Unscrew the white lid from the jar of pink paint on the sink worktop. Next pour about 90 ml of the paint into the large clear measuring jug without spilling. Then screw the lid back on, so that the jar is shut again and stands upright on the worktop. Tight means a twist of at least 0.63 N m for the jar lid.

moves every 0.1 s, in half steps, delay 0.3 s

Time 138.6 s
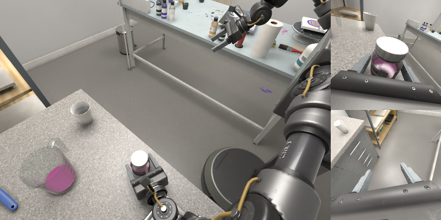C550 R561606444430571510510496599080e632530488 L482653319453526584587500549094e542579256

hold
L505498493
L511496481
L522490465
L532484450496500497500
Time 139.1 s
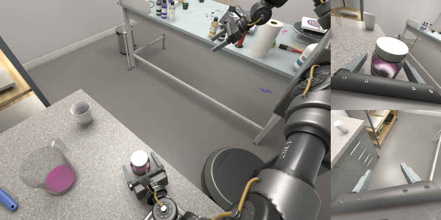C550 R561606444430571510510496599080e632530488 L482653319453526584587500549100e542578256

L540470435487500492500
L543456432478500486500
L538440441474502486500
L531430458474502486500
L521434471480500487500
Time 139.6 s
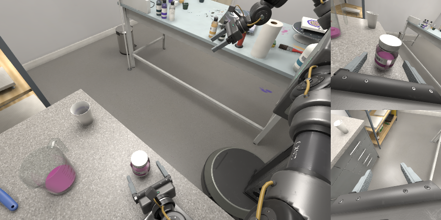C550 R561606444430571510510496599080e632530488 L490647305454536581587500549100e549565251

L514446476485500490500
L507464483491502494500
L502476488
L501488494
hold
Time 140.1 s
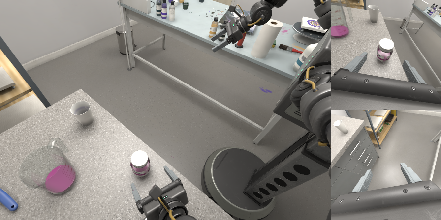C550 R561606444430571510510496599080e632530488 L495633297458553574587500549100e560542250

L500500500
hold
hold
hold
hold
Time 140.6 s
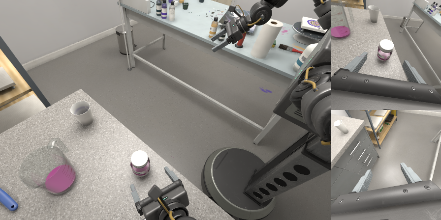C550 R561606444430571510510496599080e632530488 L495631296459553574587500549100e560541251

hold
hold
hold
hold
hold
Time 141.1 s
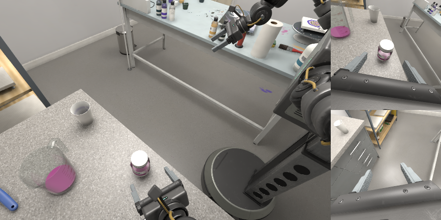C550 R561606444430571510510496599080e632530488 L495631296459553574587500549100e560541251

hold
hold
hold
hold
hold
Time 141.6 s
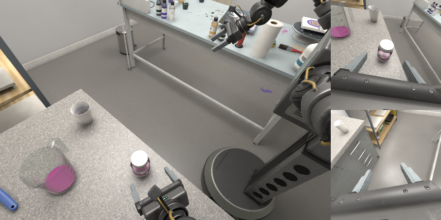C550 R561606444430571510510496599080e632530488 L495631296459553574587500549100e560541251

hold
hold
hold
hold
hold
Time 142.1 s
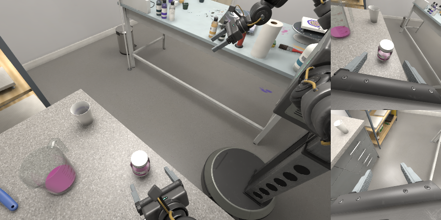C550 R561606444430571510510496599080e632530488 L495631296459553574587500549100e560541251

hold
hold
hold
hold
hold
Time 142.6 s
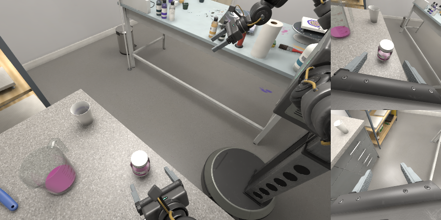C550 R561606444430571510510496599080e632530488 L495631296459553574587500549100e560541251

hold
hold
hold
hold
hold
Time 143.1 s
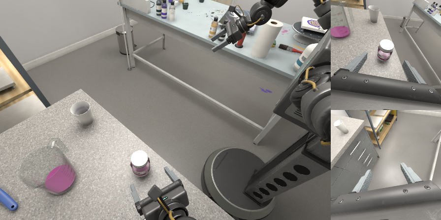C550 R561606444430571510510496599080e632530488 L495631296459553574587500549100e560541251

done
